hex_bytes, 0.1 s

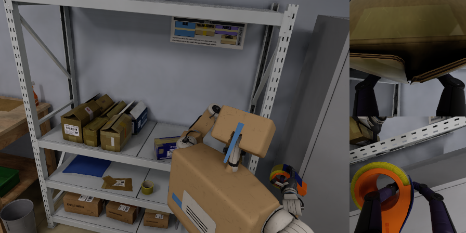R 601 730 997, 28 -7 96, 29 -94 -16, 20, tips 0 -23 145, 0 14 147. L 448 884 1367, 16 71 69, -97 0 23, 97, tips 0 60 146, 0 -54 147. Base. Camera 976, 3 43 90, 100 -7 0

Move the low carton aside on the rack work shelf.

800800800800800800F538008008008008008008008008008008008004B78008817F380071F800800800800
